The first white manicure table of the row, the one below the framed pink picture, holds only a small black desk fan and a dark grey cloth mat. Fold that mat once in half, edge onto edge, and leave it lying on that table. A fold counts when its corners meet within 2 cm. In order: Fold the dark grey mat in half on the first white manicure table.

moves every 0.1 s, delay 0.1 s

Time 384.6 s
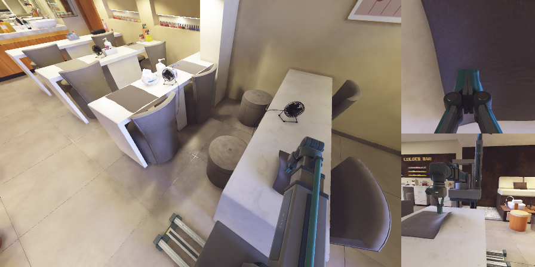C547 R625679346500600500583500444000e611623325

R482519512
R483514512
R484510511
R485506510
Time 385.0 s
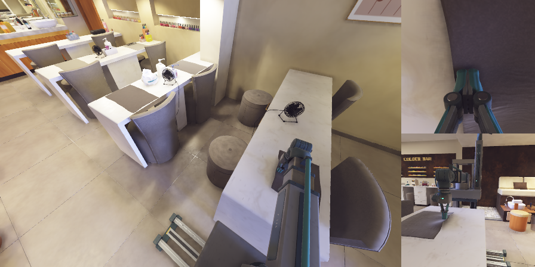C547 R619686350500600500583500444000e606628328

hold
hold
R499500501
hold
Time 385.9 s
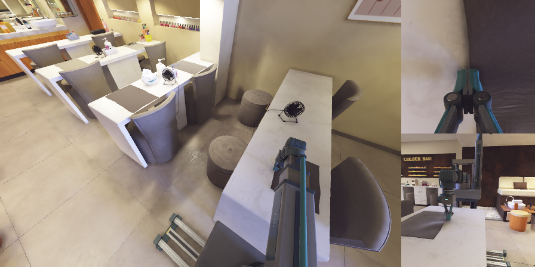C547 R616684352500600500583500444000e604625329

R500456483496500502500
R500452476496500502540
R501452467496500502530
R502454460496500503533
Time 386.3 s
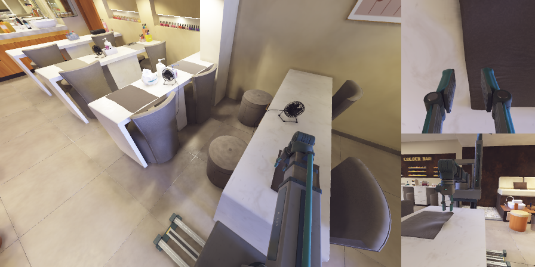C547 R616671347498600497583500444038e605616327

R504459453496500503500
R505464448496500503523
R506470445496500502500
R506476446496500502520
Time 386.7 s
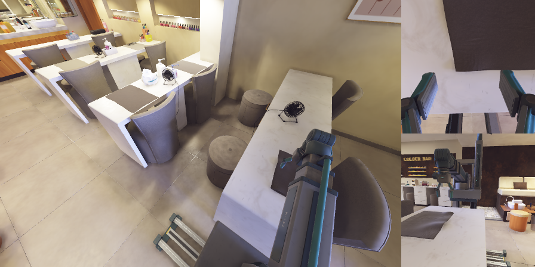C547 R617656332495600493583500444076e607604316

R505483453
R504489463497500501500
R503494478
R501498490
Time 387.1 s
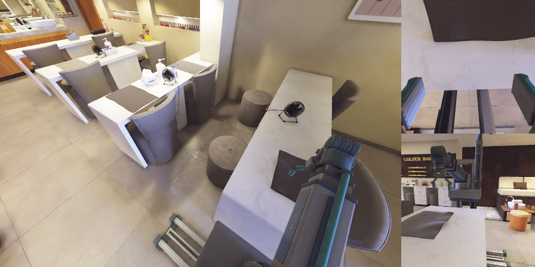C547 R619648314493599489583500444096e608598301

hold
hold
hold
hold
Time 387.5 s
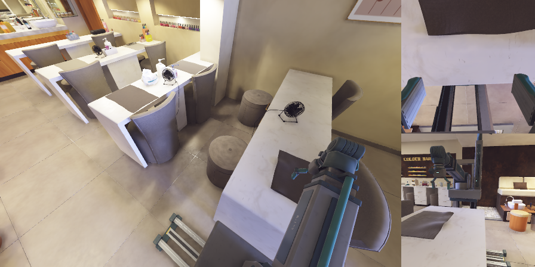C547 R619648312493599488583499444096e608598300

hold
hold
hold
hold
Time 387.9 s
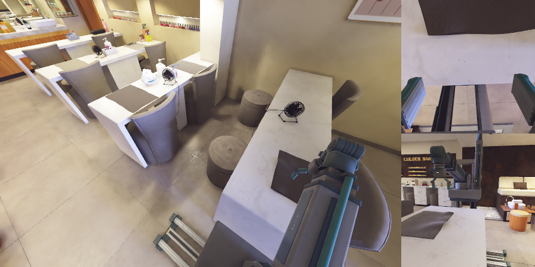C547 R619648313493599488583499444096e608598300

hold
hold
hold
hold
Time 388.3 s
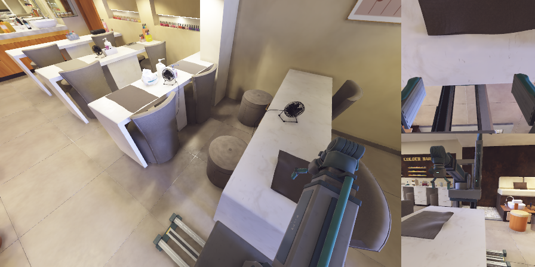C547 R619648313493599488583499444096e608598300

done
